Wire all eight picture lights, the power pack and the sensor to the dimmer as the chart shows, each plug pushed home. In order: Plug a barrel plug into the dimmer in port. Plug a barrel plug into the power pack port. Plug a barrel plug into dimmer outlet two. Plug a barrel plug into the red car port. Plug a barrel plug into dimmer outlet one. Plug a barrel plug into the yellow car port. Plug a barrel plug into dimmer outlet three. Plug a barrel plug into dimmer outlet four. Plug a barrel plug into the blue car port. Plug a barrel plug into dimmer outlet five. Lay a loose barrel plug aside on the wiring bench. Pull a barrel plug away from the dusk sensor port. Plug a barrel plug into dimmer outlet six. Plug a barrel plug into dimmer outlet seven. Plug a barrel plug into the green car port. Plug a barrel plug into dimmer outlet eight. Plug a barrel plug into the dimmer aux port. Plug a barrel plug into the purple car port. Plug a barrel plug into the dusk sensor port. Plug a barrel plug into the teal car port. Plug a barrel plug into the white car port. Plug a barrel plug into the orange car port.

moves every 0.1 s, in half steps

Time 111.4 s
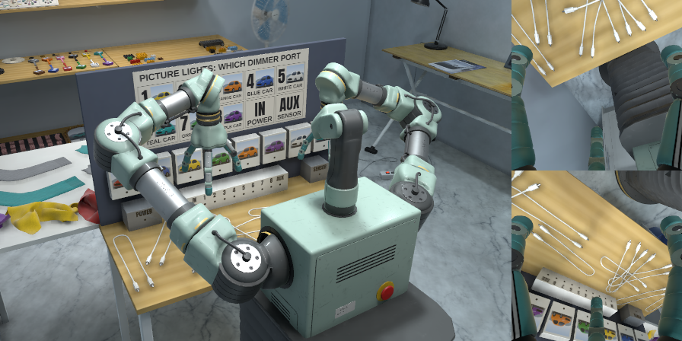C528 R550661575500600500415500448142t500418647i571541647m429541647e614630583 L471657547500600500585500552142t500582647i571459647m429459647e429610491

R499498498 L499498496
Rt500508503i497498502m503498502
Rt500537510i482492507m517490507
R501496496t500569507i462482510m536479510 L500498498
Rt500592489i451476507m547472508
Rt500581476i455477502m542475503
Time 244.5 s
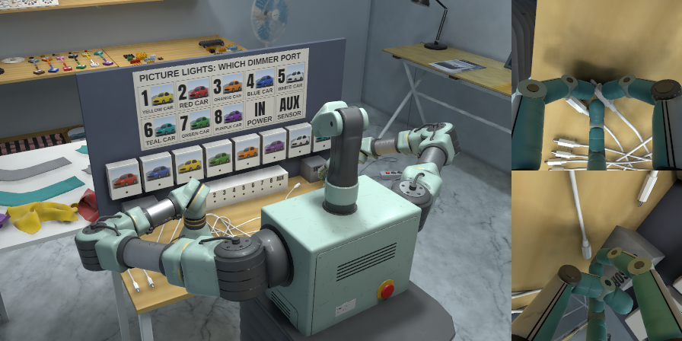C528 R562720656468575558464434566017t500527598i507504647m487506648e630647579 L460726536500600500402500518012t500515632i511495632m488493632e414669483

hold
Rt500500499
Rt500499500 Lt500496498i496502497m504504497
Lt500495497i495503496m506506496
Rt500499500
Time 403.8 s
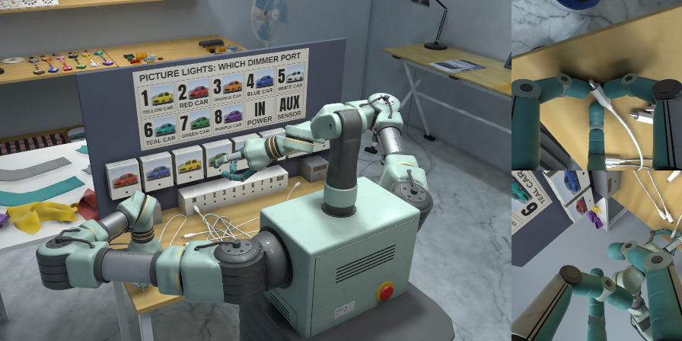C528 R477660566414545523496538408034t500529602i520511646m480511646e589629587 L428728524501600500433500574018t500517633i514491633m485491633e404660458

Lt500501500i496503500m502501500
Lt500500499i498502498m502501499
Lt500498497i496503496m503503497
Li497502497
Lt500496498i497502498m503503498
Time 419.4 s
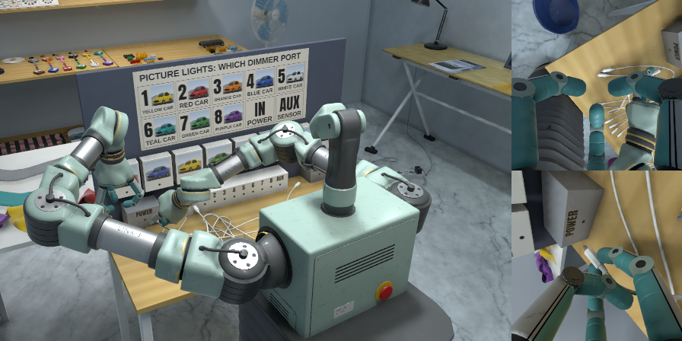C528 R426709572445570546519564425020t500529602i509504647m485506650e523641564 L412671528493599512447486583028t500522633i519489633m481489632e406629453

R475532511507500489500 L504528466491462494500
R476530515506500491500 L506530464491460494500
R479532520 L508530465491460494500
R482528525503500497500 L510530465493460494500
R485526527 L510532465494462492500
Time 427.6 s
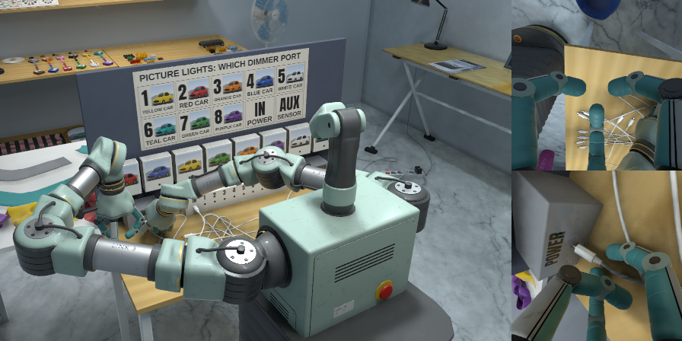C528 R419721581456575549526563427031t500528602i518510646m482510647e512654552 L416687513500600500408500540028t500522633i519489633m481489632e403639445

Ri491495501
Ri491495500m510494499
Ri494496499
Ri495497499m504498499
Ri493496498m506497498
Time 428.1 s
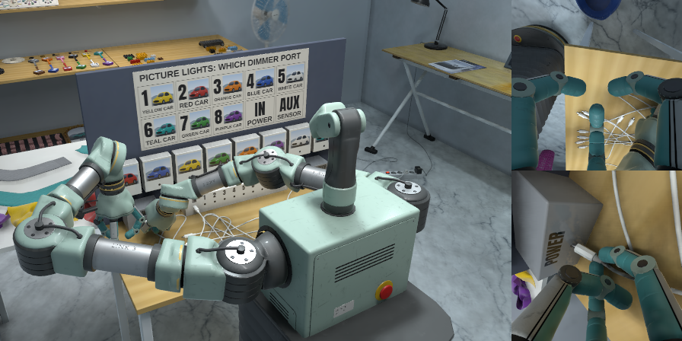C528 R419722581456575549526563427018t500528602i510505647m490505647e512654552 L416687513500600500408500540028t500522633i519489633m481489632e403639445

Ri490495497m509496498
Ri488494495m511495496
Rt500500499i487494494m513495495
Rt500500498i485494491m514495492
Ri485496491m515496491
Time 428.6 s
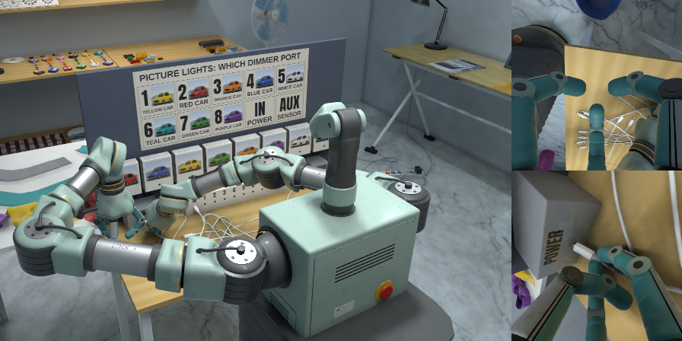C528 R419722581456575549526563427015t500528601i509504648m492503648e512654552 L416687513500600500408500540028t500522633i519489633m481489632e403639445

hold
hold
R501494502
R501492502
R500492502
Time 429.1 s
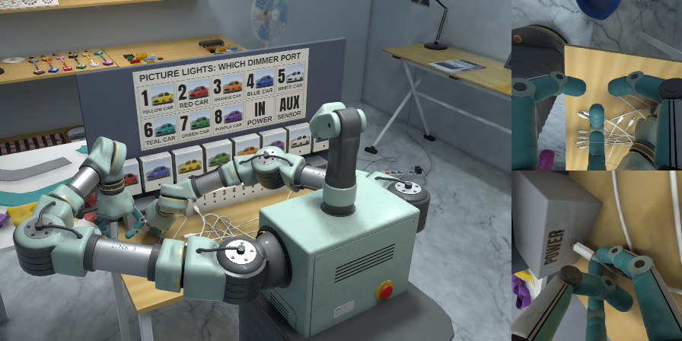C528 R419721581456575549526563427015t500528600i509503647m492503647e512654552 L416687513500600500408500540028t500522633i519489633m481489632e403639445

R499490504
R499490504
R499488506
R499488506i497500499m501501499
R497488505i496500498m502501499
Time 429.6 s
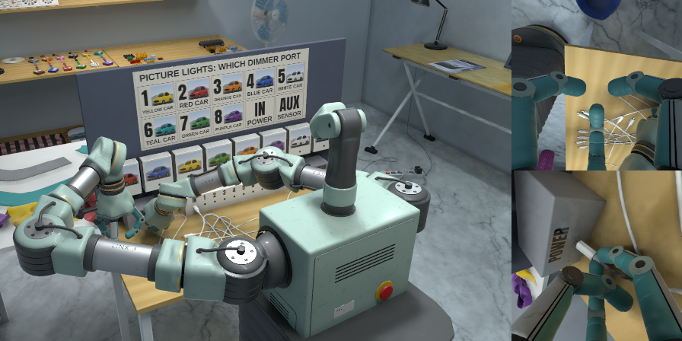C528 R418720581456575549526563427016t500528600i509505648m492504647e511654551 L416687513500600500408500540028t500522633i519489633m481489632e403639445

R498490508i494499497m504500498
R498492508t500500501i492496496m507497497
R498492508i490494494m509494495
R498492508t500500502i488490493m511491494
R500492510
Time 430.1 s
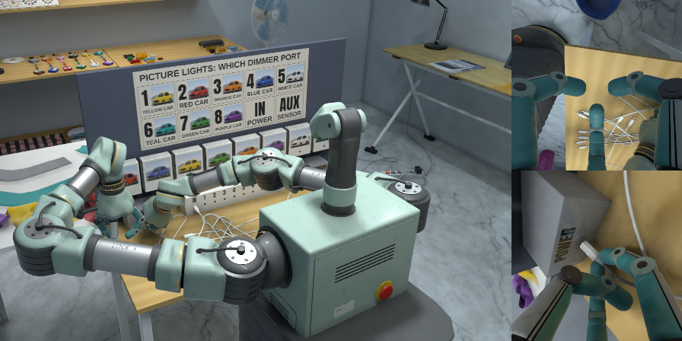C528 R417719581457576549526563426017t500528601i509506647m491506647e510654550 L416687513500600500408500540028t500522633i519489633m481489632e403639445

R501494513
Ri498498499m503499499
Rt500500499i497498499m506499498 L502498500
Rt500500498i496497498m508499497
Ri494496498m510498496
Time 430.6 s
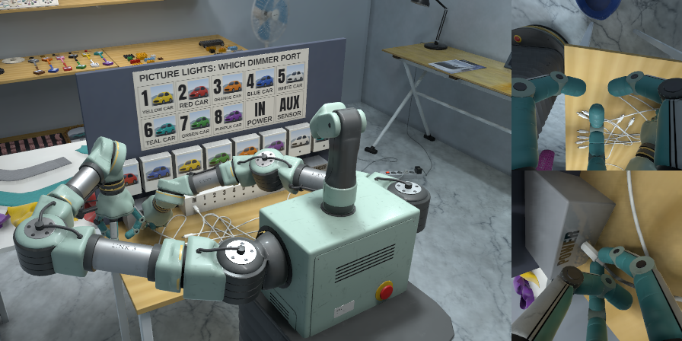C528 R416719582457576549526563427017t500528601i509506648m491506648e510655550 L416687513500600500408500540028t500522633i519489633m481489632e403639445

Ri491495497m511496495
Rt500500501i489494495m512494494
hold
hold
R501496506
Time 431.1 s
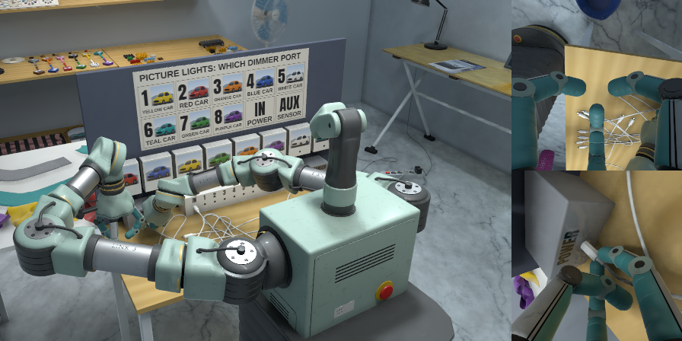C528 R417719582457575549526563427016t500528601i509505648m492505647e510654550 L416687513500600500408500540028t500522633i519489633m481489632e403639445

R500496510
R499494512
R499494512i497499498m501499499
R499494512t500500499i495498496m502498498
Ri493496494m503496497
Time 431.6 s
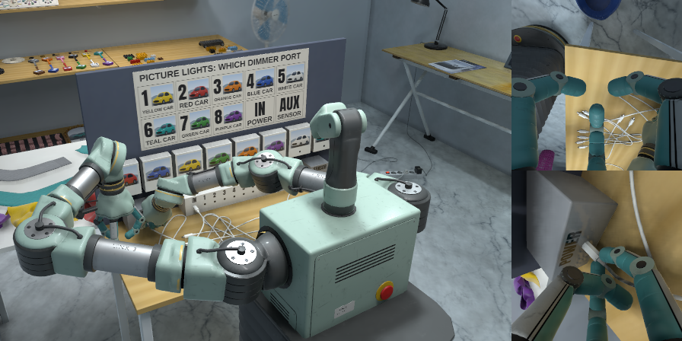C528 R416719583457576549526562426018t500528601i510507648m491507648e510655549 L416686513500600500408500540028t500522633i519489633m481489632e403639445

Ri491493493m505493496
Ri489490492m506490495
Rt500500501i487487492m508488495
hold
hold
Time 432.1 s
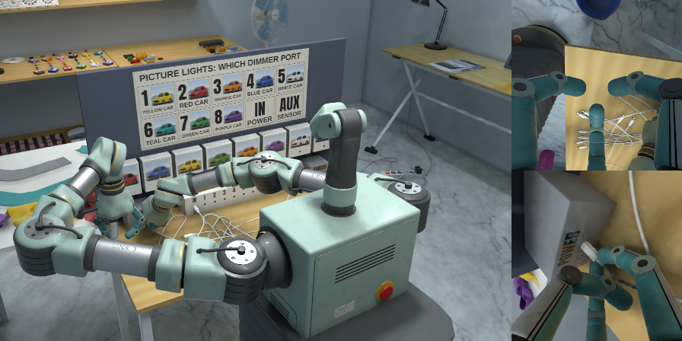C528 R416719583457576549526562426016t500528601i509504646m492504647e510656548 L416687513500600500408500540028t500522633i519489633m481489632e403639445

R504494507
R507494504
R509494498
R509494496
hold
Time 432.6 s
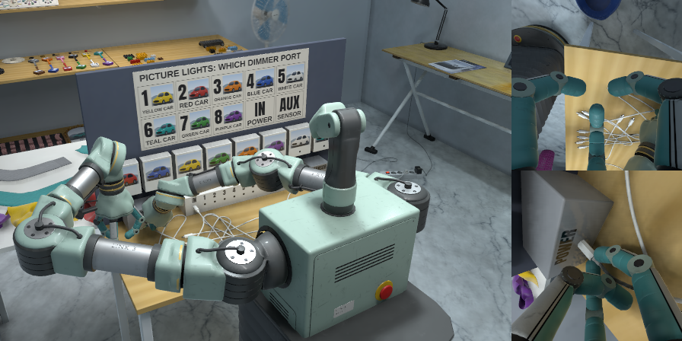C528 R417720582457576549526563426015t500528602i508500646m491500647e510654550 L415687513500600500408500540028t500522633i519489633m481489632e403639445

hold
hold
Ri510506501m491505500
Rt500500501i509505500
hold
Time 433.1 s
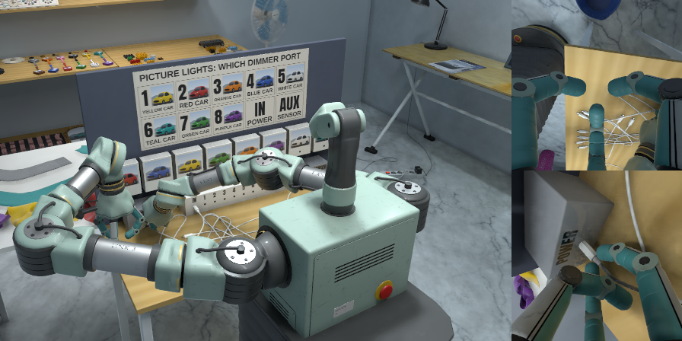C528 R417719582456575550526563427023t500528602i514502645m484502646e511654550 L416687513500600500408500540028t500522633i519489633m481489632e403639445

Ri509506500m492506499
Ri507508501m494507500
Rt500500498i504507501m497507500
Rm500505501
hold
Ri499501501
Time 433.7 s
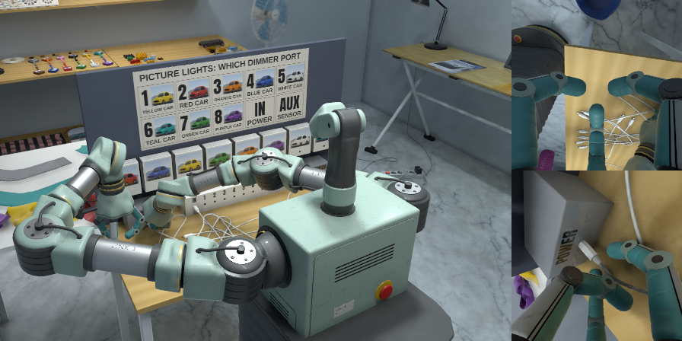C528 R417719582456575549526563427034t500528601i520511647m480511647e511654550 L416687513500600500408500540028t500522633i519489633m481489632e403639445

hold
Rt500500501
Rt500500502
hold
hold
hold
R505496497
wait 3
R510476490
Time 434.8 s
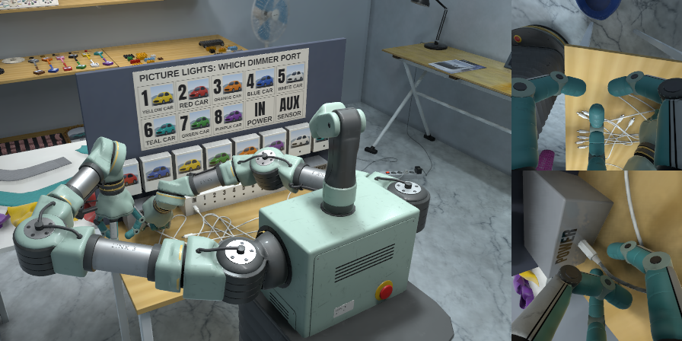C528 R417719582456575549526563427033t500528603i520511647m480511647e511654550 L416687513500600500408500540028t500522633i519489633m481489632e403639445

R521456480
R535432471500500502500
R548422468
R562416471496498507500
R571420475493498513500
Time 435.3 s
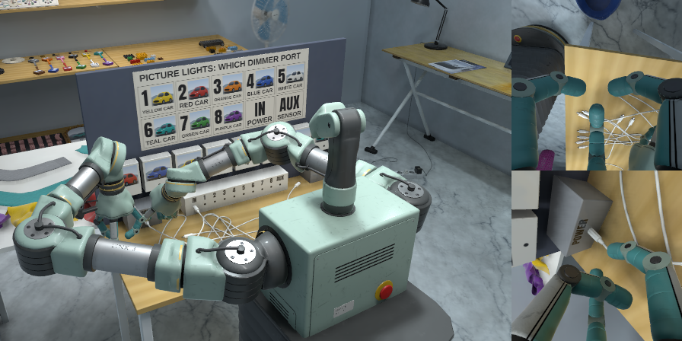C528 R426704576454574549524563426033t500528602i520511647m480511647e517639558 L416687513500600500408500540028t500522633i519489633m481489632e403639445

R580426482490496518500
R586430485487496522500
R591434490484496523500
R594438495484496523500
R595442497484496523500
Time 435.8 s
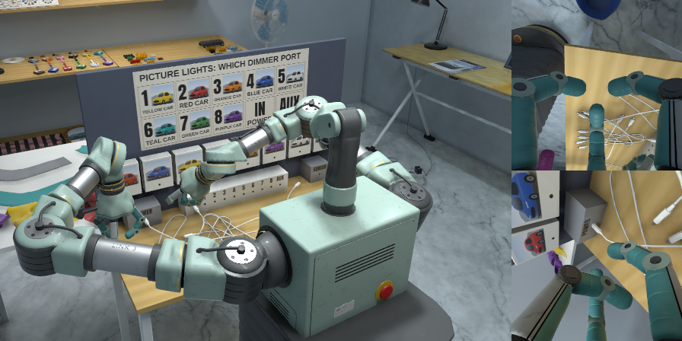C528 R445689573440570540516559421033t500528602i520511647m480511647e540627573 L416687513500600500408500540028t500522633i519489633m481489632e403639445

R597444500486496524500e619488552
R596446504487496522500
R595448506489498520500
R595448508490500516500
R596450510491500514500e616496523
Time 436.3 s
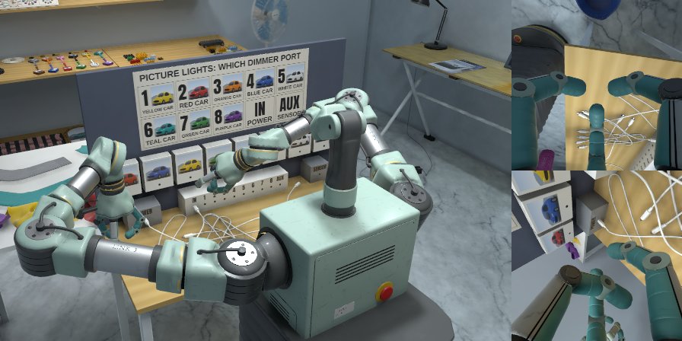C528 R466677574429563533508553416033t500528603i520511647m480511647e567625584 L416687513500600500408500540028t500522633i519489633m481489632e403640445

R598452512491500514500
R601456515491500514500
R601460517493500513500e629508503
R600462519493500511500
R600466521493500511500
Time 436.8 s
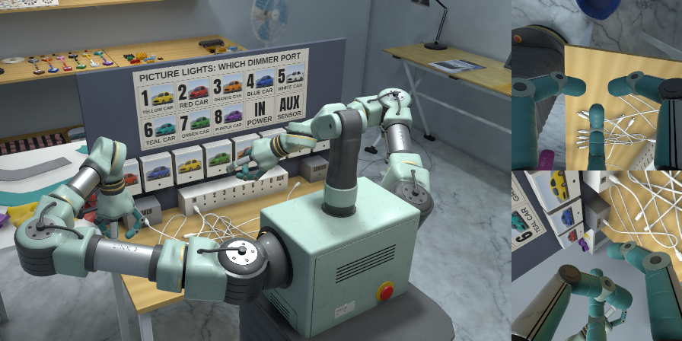C528 R488668578423557529503548413033t500528603i520511647m480511647e595625586 L416687513500600500408500540028t500522633i519489633m481489632e403640445

R597470524493500511500e626520480
R585476524494500509500
R569480520
R543488510497498503500
hold
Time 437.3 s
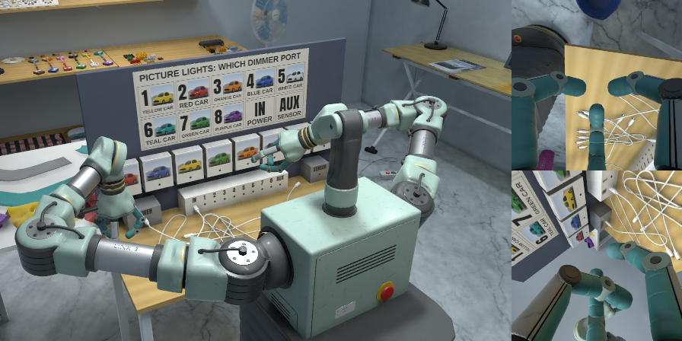C528 R503664583420554527501545411033t500528602i520511647m480511647e618629581 L416686513500600500408500540028t500522633i519489633m481489632e403640445

hold
hold
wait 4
R500498498
hold
hold
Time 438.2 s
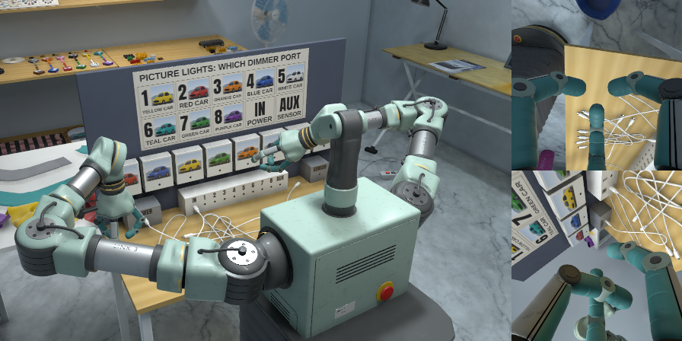C528 R503664583420554526501545411033t500528603i520511647m480511647e619629581 L416687513500600500408500540028t500522633i519489633m481489632e403640445

hold
L514506511500496500500
L525514526500492500500
L537528545500488500500
L543536555500484500500
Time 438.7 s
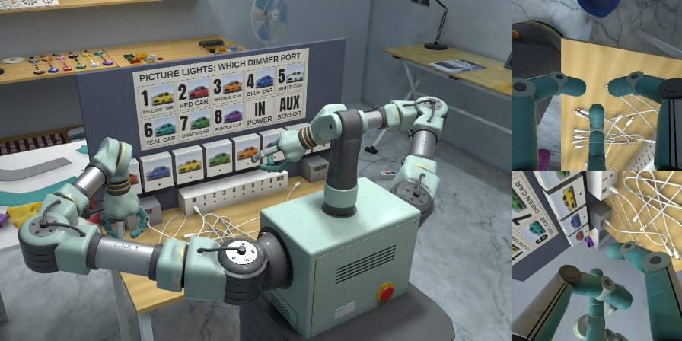C528 R503664583420554526501545411033t500528602i520511647m480511647e619629581 L419689517500600500407500536028t500522633i519489633m481489632e403641449

L547544556500482500500
L545550554500482500500
R500498498 L542556549500482500500
L539560544502482500500
L535568535502484500500
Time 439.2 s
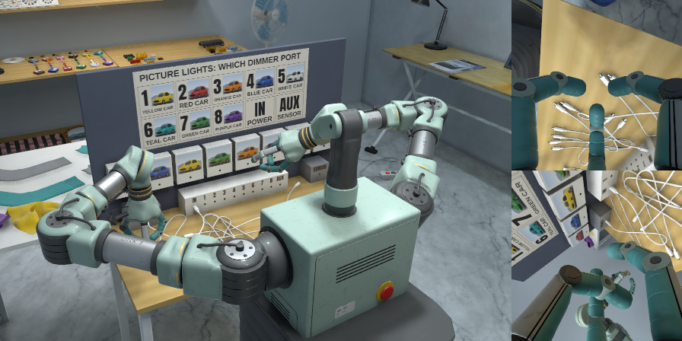C528 R503664583420554526501545411033t500528603i520511647m480511647e619629581 L428701530500600500403500523028t500522633i519489633m481489632e405648464

L533572528502484500500
L528578521500486500500
L521580515500486500500
L514572509500490500500
L507558504502492500500
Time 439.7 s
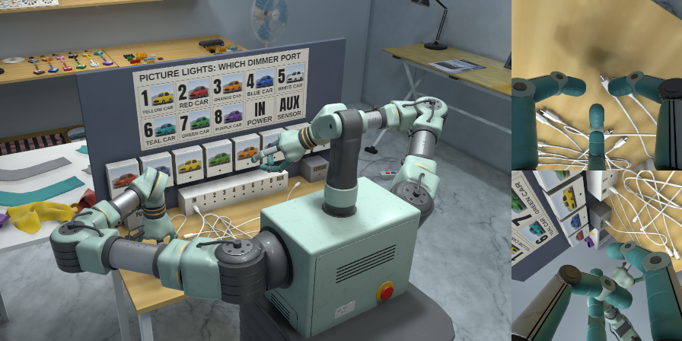C528 R503664583420554526501545411033t500528603i520511647m480511647e619629581 L434719535500600499401500512028t500522633i519489633m481489632e407660470

L504534501
L502514499
hold
hold
hold
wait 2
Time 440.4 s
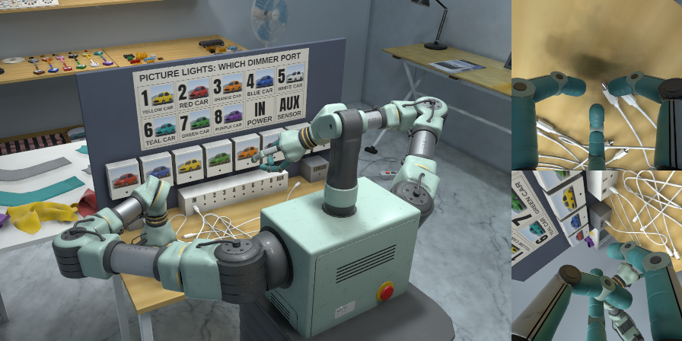C528 R503664583420554526501545411033t500528603i520511647m480511647e619629581 L434724535500600500400500510028t500522633i519489633m481489632e407663470

hold
L499496498
hold
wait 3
L500502498
L501506496
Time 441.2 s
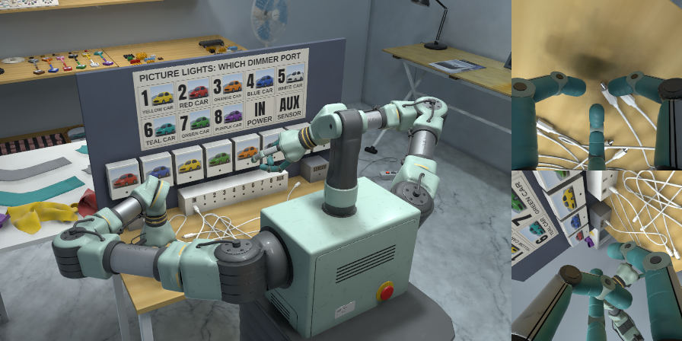C528 R503664583420554526501545411033t500528603i520511647m480511647e619629581 L434724535500600500400500510028t500522633i519489633m481489632e407663470

L501510496
L501512496
L500514498
L502514500
L501510504
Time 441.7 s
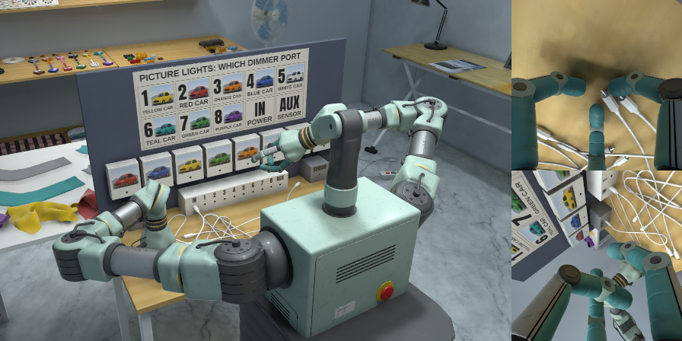C528 R503664583420554526501545411033t500528603i520511647m480511647e619629581 L434727535500600500400500510028t500522633i519489633m481489632e407665470

L502506509
L501502513
L503500515
L501498515
L501498515
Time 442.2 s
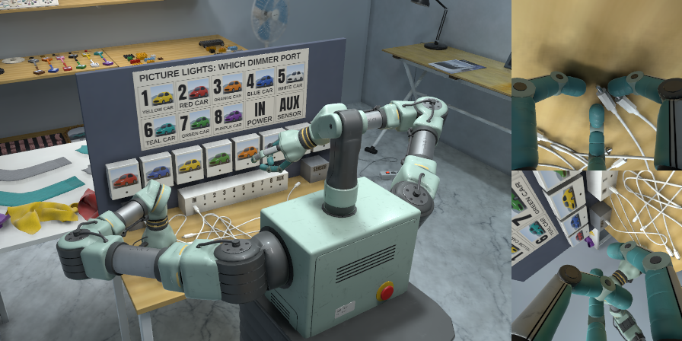C528 R503664583420554526501545411033t500528602i520511647m480511647e619629581 L434728538500600500400500510028t500522633i519489633m481489632e408665472

L501498513
L502498511
hold
hold
L500498498
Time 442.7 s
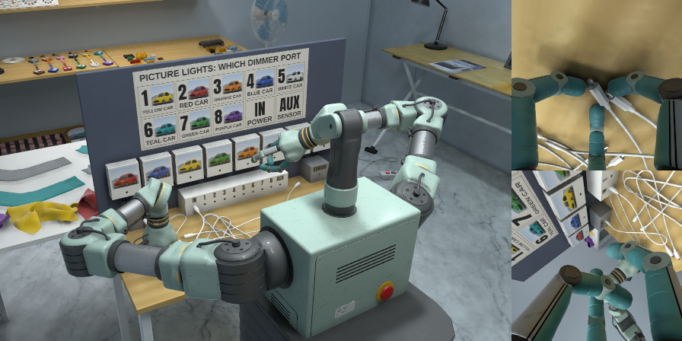C528 R503664583420554526501545411033t500528603i520511647m480511647e619629581 L434728540500600500400500510028t500522633i519489633m481489632e409665474

hold
hold
hold
hold
L503496505
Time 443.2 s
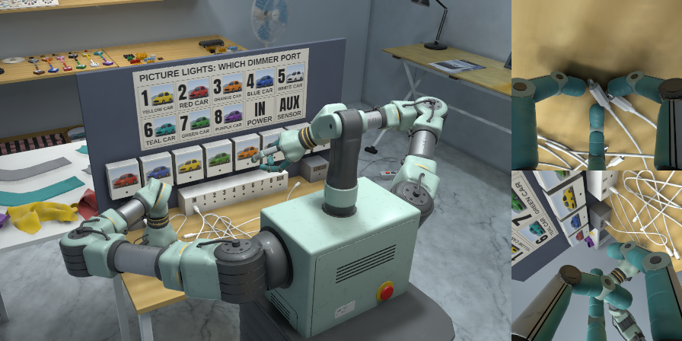C528 R503664583420554526501545411033t500528603i520511647m480511647e619629581 L434728540500600500400500510028t500522633i519489633m481489632e409665474

L504496509
L505496515
L505496515
L502498511
hold
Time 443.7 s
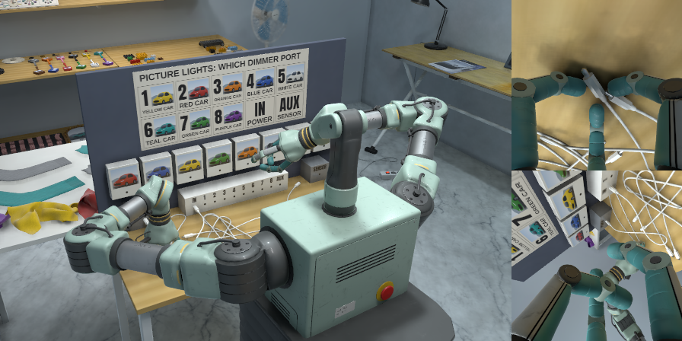C528 R503664583420554526501545411033t500528602i520511647m480511647e619629581 L435728543500600500400500510028t500522633i519489633m481489632e410665477

L497498493
L499498485
L498498481
L498500483
L499500487
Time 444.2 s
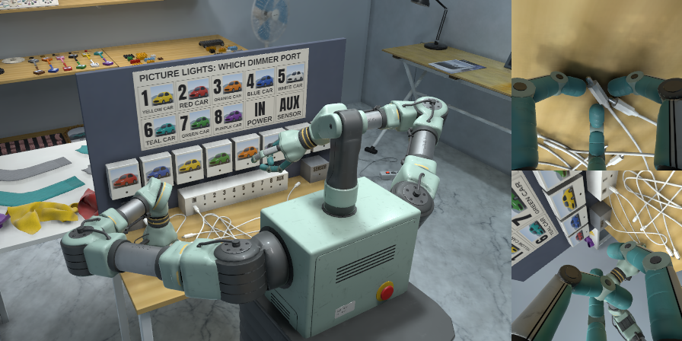C528 R503664583420554526501545411033t500528602i520511647m480511647e619629581 L434728541500600500400500510028t500522633i519489633m481489632e409665475

hold
hold
hold
hold
L500498498
Li500499500
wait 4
Lt500496500i497502500m503502500
Lt500495500i496503500m504502500
